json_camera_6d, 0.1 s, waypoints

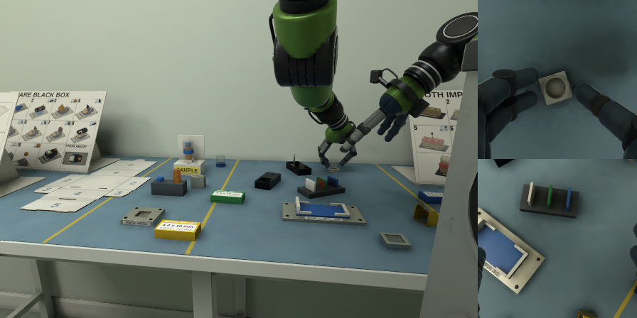R 287 -44 620, -25 66 71, 83 -24 51, 126, tips 0 -75 146, 12 74 147, -12 74 147. L 321 9 934, 6 79 62, 99 3 -14, 31, tips 0 24 145, 12 -24 146, -12 -24 146. Camera 279, 0 -97 -25
{"right": {"position": [0.287, -0.044, 0.620], "rotation": [-0.501, -0.717, 0.485, 0.829, -0.236, 0.508], "gripper": 0.126, "thumb": [0.000, -0.075, 0.146], "index": [0.012, 0.074, 0.147], "middle": [-0.012, 0.074, 0.147]}, "left": {"position": [0.321, 0.009, 0.934], "rotation": [0.133, -0.618, 0.775, 0.989, 0.035, -0.141], "gripper": 0.031, "thumb": [0.000, 0.024, 0.145], "index": [0.012, -0.024, 0.146], "middle": [-0.012, -0.024, 0.146]}}

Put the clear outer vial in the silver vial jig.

{"right": {"position": [0.287, -0.045, 0.620], "rotation": [-0.502, -0.716, 0.485, 0.829, -0.237, 0.507], "gripper": 0.126, "thumb": [0.000, -0.075, 0.146], "index": [0.012, 0.074, 0.147], "middle": [-0.012, 0.074, 0.147]}, "left": {"position": [0.322, 0.010, 0.933], "rotation": [0.140, -0.621, 0.772, 0.988, 0.035, -0.151], "gripper": 0.023, "thumb": [0.000, 0.019, 0.146], "index": [0.012, -0.019, 0.147], "middle": [-0.012, -0.019, 0.147]}}
